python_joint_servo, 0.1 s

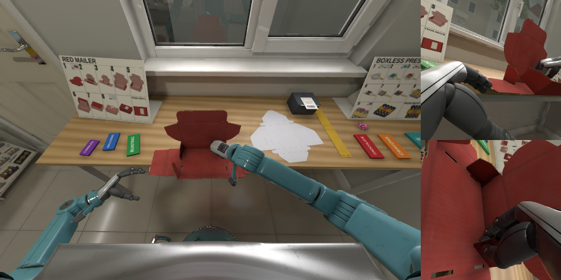R joints 34 27 -58 111 9 -57 9, 476 -43 768, 37 -9 -93, 58 80 15, 0, tips 15 43 121, 24 54 124, 5 55 124. L joints -7 29 10 70 129 -74 -59, 345 294 732, 4 -93 -37, -92 10 -37, 89, tips 15 5 124, 21 -99 125, 4 -99 125. Torso joints 264. Base. Head 0 54. Camera 157 0 1309, 58 0 -81, 0 -100 0
right.servo_j([0.598, 0.468, -1.019, 1.933, 0.156, -0.997, 0.149])
right.gripper.move(0.000)
right.move_thumb(0.015, 0.043, 0.121)
right.move_index(0.024, 0.054, 0.124)
right.move_middle(0.005, 0.055, 0.124)
left.servo_j([-0.120, 0.515, 0.171, 1.219, 2.257, -1.292, -1.037])
left.gripper.move(0.089)
left.move_thumb(0.015, 0.005, 0.124)
left.move_index(0.021, -0.099, 0.125)
left.move_middle(0.004, -0.099, 0.125)
torso.move(0.264)
base.move(0.000, 0.000, 0.000)
head.move(-0.002, 0.948)

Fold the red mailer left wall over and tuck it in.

right.servo_j([0.594, 0.465, -1.028, 1.906, 0.161, -0.986, 0.145])
right.move_thumb(0.019, 0.063, 0.112)
right.move_index(0.020, 0.039, 0.117)
right.move_middle(0.005, 0.048, 0.121)
left.servo_j([-0.116, 0.517, 0.166, 1.220, 2.252, -1.290, -1.035])
left.gripper.move(0.090)
left.move_thumb(0.015, 0.006, 0.124)
